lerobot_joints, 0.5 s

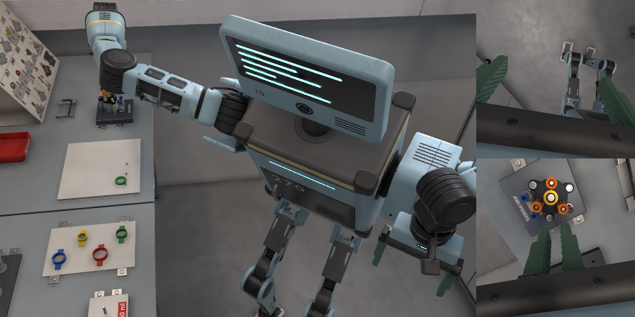R joints 151 64 62 68 84 101 16, -2 -793 137, 15 1 -99, 48 -88 6, 14. L joints 31 128 30 129 -43 85 -133, 319 292 244, 0 0 -100, 0 -100 0, 110. Torso joints 367. Base. Camera 909 260 951, -65 -38 -66, -53 85 3
{"right_j1.pos": 150.7, "right_j2.pos": 64.4, "right_j3.pos": 61.8, "right_j4.pos": 68.0, "right_j5.pos": 83.6, "right_j6.pos": 101.5, "right_j7.pos": 15.8, "right_grip.pos": 12, "left_j1.pos": 30.5, "left_j2.pos": 128.1, "left_j3.pos": 29.5, "left_j4.pos": 129.2, "left_j5.pos": -42.9, "left_j6.pos": 85.2, "left_j7.pos": -132.6, "left_grip.pos": 100, "t1.pos": 367.5, "forward.pos": 0.0, "left.pos": 0.0, "turn_left.pos": 0.0}

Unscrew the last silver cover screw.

{"right_j1.pos": 141.0, "right_j2.pos": 59.6, "right_j3.pos": 68.8, "right_j4.pos": 66.7, "right_j5.pos": 79.2, "right_j6.pos": 97.4, "right_j7.pos": 60.0, "right_grip.pos": 12, "left_j1.pos": 30.5, "left_j2.pos": 128.2, "left_j3.pos": 29.5, "left_j4.pos": 129.2, "left_j5.pos": -43.0, "left_j6.pos": 85.2, "left_j7.pos": -132.7, "left_grip.pos": 100, "t1.pos": 367.4, "forward.pos": 0.0, "left.pos": 0.1, "turn_left.pos": 0.0}
